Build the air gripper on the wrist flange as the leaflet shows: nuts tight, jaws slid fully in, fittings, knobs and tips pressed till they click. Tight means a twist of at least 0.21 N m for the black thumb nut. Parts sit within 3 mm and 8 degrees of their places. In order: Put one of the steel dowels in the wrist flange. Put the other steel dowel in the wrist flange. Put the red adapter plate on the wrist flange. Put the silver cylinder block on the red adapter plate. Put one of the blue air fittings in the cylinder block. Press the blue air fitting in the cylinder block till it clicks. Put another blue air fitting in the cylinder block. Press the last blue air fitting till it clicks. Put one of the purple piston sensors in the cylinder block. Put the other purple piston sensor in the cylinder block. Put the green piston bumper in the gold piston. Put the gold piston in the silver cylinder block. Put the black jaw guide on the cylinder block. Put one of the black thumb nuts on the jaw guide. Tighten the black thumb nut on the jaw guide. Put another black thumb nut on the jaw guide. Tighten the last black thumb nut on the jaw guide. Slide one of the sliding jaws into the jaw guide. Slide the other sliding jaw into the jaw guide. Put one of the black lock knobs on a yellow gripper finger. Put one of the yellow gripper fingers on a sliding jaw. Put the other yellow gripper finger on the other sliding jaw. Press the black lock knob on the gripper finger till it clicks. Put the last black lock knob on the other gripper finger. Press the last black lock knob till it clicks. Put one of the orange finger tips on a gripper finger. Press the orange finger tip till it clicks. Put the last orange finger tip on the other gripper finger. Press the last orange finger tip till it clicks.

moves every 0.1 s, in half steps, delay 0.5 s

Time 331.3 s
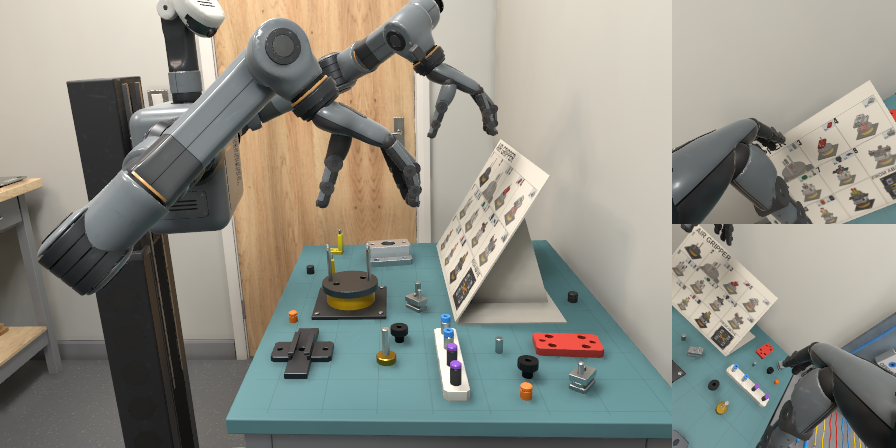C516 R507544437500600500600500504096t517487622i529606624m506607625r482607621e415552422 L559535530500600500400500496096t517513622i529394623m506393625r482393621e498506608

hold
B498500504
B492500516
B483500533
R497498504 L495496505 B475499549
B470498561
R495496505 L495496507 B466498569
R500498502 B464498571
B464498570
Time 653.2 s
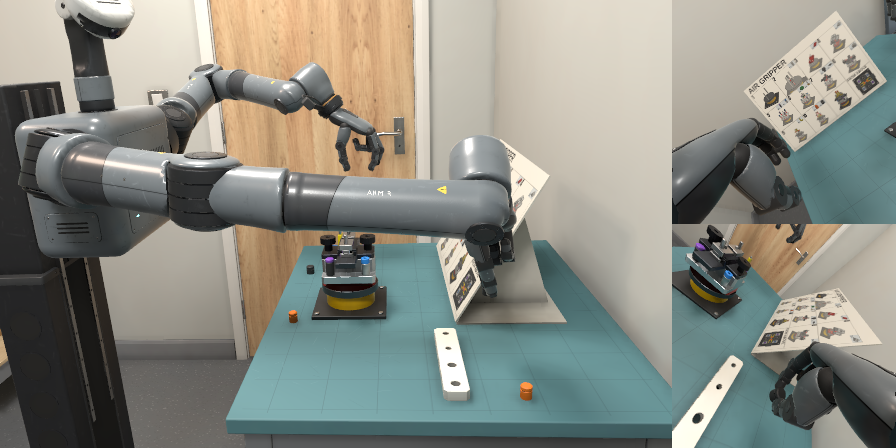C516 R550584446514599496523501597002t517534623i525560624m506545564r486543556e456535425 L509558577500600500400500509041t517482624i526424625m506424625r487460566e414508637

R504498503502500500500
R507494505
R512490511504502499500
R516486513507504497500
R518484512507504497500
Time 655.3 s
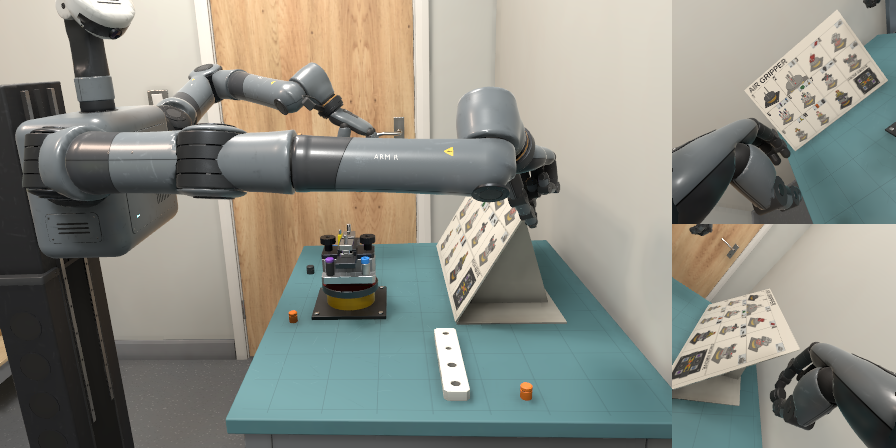C516 R569558453531594515557469577002t516534623i525560624m506545564r486543556e456525426 L509558577500600500400500509041t517482624i526424625m506424625r487460566e414508637

R495488464511530486500t507520493e460472467
R494494468509526487500e465488471
R493502474504522489500e473514470
R491506482504518491500e476534469
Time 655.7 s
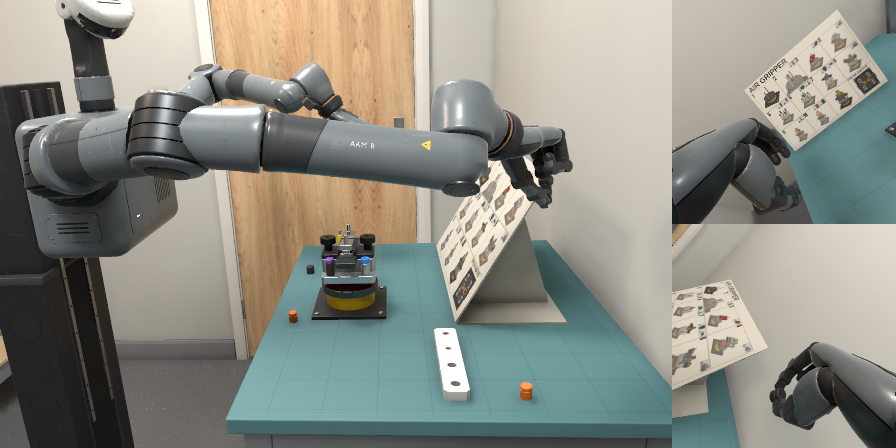C516 R571550447545588514570455556002t516533623i525559625m506545564r486543556e447514415 L509558577500600500400500509041t517482624i526424625m506424625r487460566e414508637

R493506486504514493500e481546472
R494504489501510494500
R492504488501510494500
R492504488501510494500e489550484
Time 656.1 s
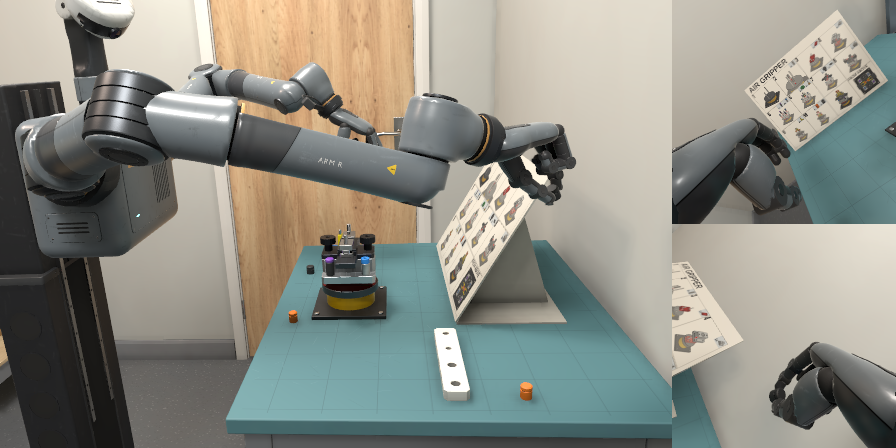C516 R570548440556582510574445539003t517533623i525559625m506545564r486543556e439511408 L509558577500600500400500509041t517482624i526424625m506424625r487460566e414508637

R492506490501508494500e487548485
R492504490501508494500e488548487
R493506493501508494500e492544490
R494506491501506496500e491540494 Le500504502
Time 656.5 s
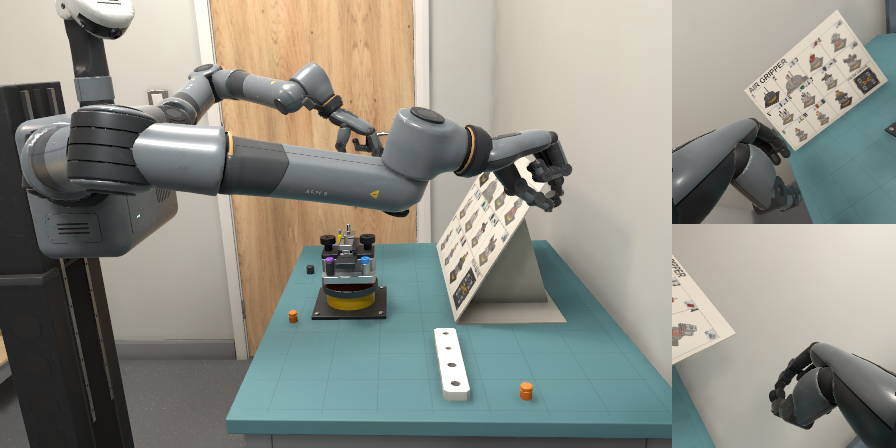C516 R569549437561579507574440531003t517533623i525559625m506545564r486543556e436520403 L509558577500600500400500509041t517482624i526424625m506424625r487460566e414508637

R493506493501506496500
R491506494503506496500
R493508495503506496500
R495504495501504496500
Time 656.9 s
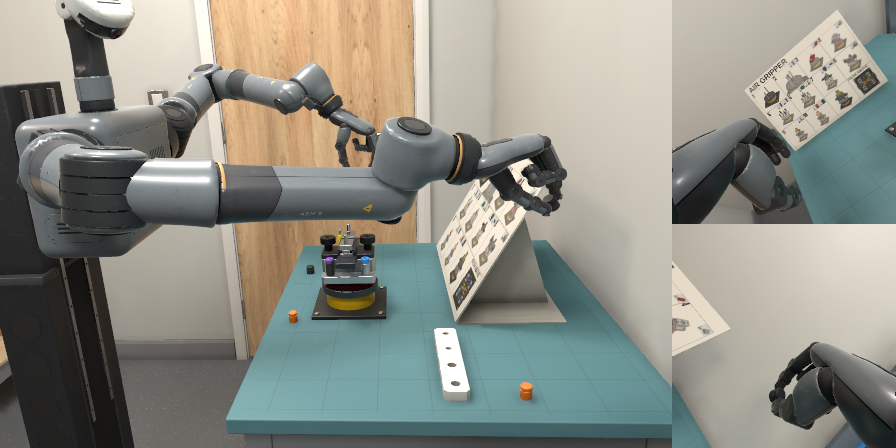C516 R567550435565576503573437525003t517533623i525559625m506545564r486543556e434530400 L509558577500600500400500509041t517482624i526424625m506424625r487460566e414509637

R495504495501502496500e494524499
R496504497500502498500e494518499
R498502500e496508499
Re498502500
